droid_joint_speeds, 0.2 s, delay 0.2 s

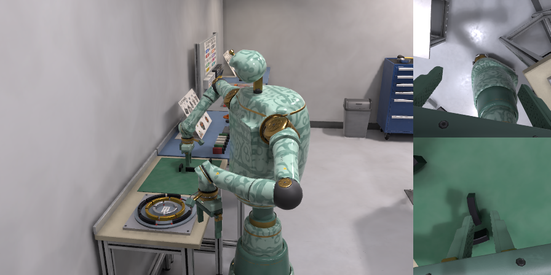R joints 55 98 -96 113 89 -56 -116, 234 -505 917, 0 0 -100, 46 89 0, 25. L joints 56 69 -65 129 108 -109 108, 336 297 1024, 0 0 -100, 27 -96 0, 110. Torso joints 436. Base. Camera 634 1437 1804, -24 -91 -35, -96 26 -3

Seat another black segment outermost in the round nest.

[-0.01, 0.02, -0.02, -0.01, -0.04, 0.08, -0.08, 0.77, 0.00, 0.00, 0.00, 0.00, 0.00, 0.00, 0.00, 0.00, 0.000, 0.000, 0.000, 0.00]
